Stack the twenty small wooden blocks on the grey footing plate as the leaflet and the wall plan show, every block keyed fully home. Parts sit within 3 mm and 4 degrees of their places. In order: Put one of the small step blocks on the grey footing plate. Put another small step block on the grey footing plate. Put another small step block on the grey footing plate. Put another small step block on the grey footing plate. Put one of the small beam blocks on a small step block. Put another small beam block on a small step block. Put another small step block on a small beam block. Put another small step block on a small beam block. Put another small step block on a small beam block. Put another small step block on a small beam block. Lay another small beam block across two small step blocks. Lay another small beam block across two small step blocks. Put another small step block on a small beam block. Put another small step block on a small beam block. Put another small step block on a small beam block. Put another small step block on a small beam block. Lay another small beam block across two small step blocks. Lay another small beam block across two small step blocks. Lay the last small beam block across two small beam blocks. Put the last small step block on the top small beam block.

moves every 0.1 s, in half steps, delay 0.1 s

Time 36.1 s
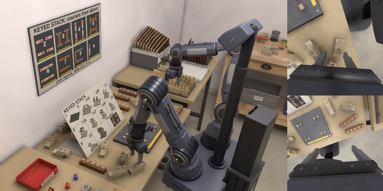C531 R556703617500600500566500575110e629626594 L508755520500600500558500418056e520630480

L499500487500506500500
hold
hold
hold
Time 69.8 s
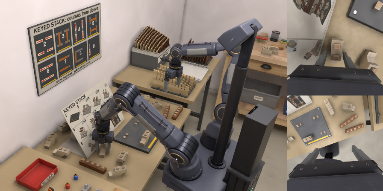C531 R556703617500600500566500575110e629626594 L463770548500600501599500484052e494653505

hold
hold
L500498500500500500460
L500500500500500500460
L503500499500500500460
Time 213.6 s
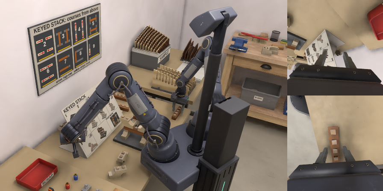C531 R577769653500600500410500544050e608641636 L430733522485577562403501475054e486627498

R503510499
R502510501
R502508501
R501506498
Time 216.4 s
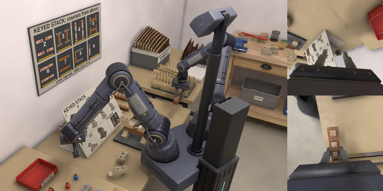C531 R575740651500600500410500544029e619626617 L430733522485577562403501475054e486627498

R460452443
R454470437
R450484431
R450492431
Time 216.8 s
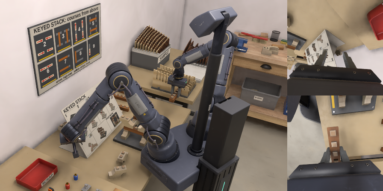C531 R565729637500600500410500544029e620622610 L430733522485577562403501475054e486627498

R450496431
R451498429
R450498426500498500500
R451498429
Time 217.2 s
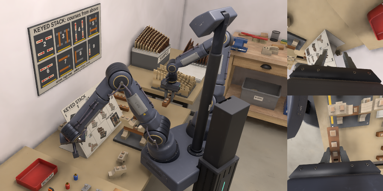C531 R555729624500600500410500544029e615622610 L430733522485577562403501475054e486627498

R447498427
R447498427
R448496430
R451498429
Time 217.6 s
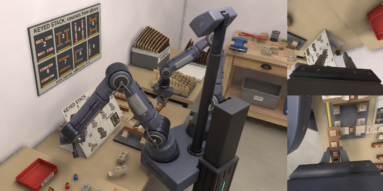C531 R542729606501600500410501544029e605622612 L430733522485577562403501475054e486627498

R451498429
R456500433502500501500
R459502441
R467510453
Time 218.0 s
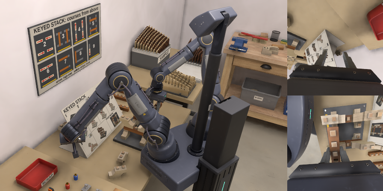C531 R531729591501600501410500544029e592624611 L430733522485577562403501475054e486627498

R479520470
R490522483
R497518492
R501508498
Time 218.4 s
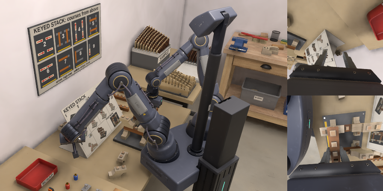C531 R526733585501600501410500544029e583625609 L430733522485577562403501475054e486627498

hold
hold
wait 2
R506500502499498502500
R509502504
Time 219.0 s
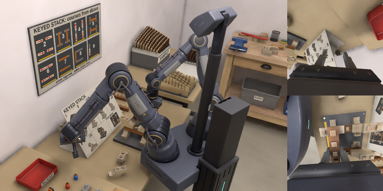C531 R526734585501600501410500544029e582626609 L430733522485577562403501475054e486627498

R508504501497498501500
R504504500
R503504499
R502504501
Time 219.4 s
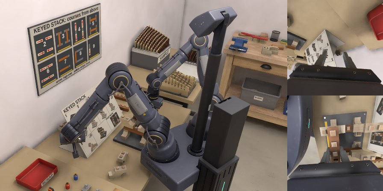C531 R527735586500600500409500542029e582626610 L430733522485577562403501475054e486627498

R502506501
R503506499
R503504499
R504506500
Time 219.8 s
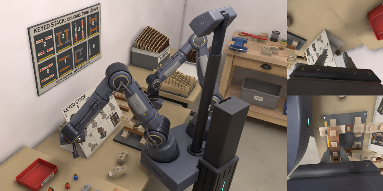C531 R527736586500600500409500542029e581626610 L430733522485577562403501475054e486627498

R502498501500500500500
hold
hold
R504500500
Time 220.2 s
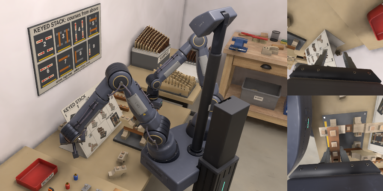C531 R526736586500600500409500542029e581627610 L430733522485577562403501475054e486627498

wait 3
R504500500
R504502500
hold
hold
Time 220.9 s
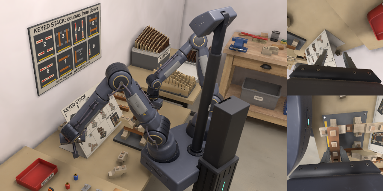C531 R527736586500600500409500542029e581626610 L430733522485577562403501475054e486627498

hold
R504500500497502501500
R505498498497502503500
R503500497
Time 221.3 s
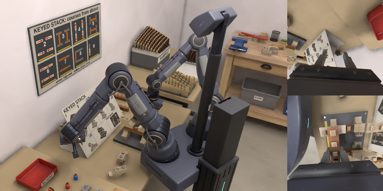C531 R527736586500600500410500543029e581626610 L430733522485577562403501475054e486627498

R503504499
R503506499498500499500
R502504501
R502504501
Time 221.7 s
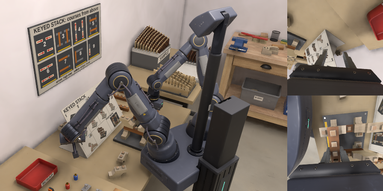C531 R527737585499600499410500543029e581627611 L430733522485577562403501475054e486627498

R503504499499500502500
hold
R503502499
R503504499
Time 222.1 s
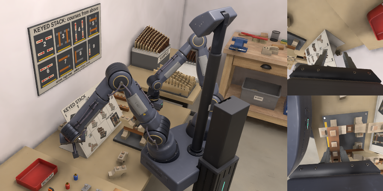C531 R527738585499600498410500543029e581627611 L430733522485577562403501475054e486627498

R503506499
hold
R502498501500500500500
hold
hold
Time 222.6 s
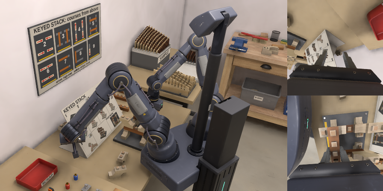C531 R527738585499600499410500543029e580627611 L430733522485577562403501475054e486627498

hold
hold
R503500499
R503502499
hold
hold
R503498499
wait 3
R502500501500500500514
R502500501500500500513
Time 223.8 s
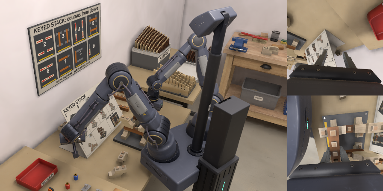C531 R527738585499600499410500543029e580627611 L430733522485577562403501475054e486627498

hold
hold
hold
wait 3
R503494499
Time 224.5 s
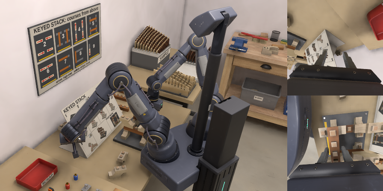C531 R527738585499600499410500543042e580627611 L430733522485577562403501475054e486627498

R503486499
R502472501
R502454505499502502500
R496452516499508502500
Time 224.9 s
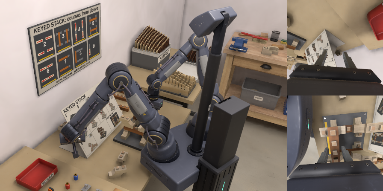C531 R527736585499600499410500543042e582626611 L430733522485577562403501475054e486627498

R485472533499520502500
R475494548499530504500
R474504556499534504500
R474506554499534504500
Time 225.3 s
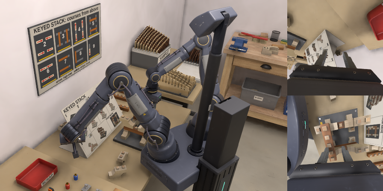C531 R523729592497600498417499555042e587625611 L430733522485577562403501475054e486627498

R474506556498534506500
R474504556498532506500
R473504558498532506500
R473506558498532506500
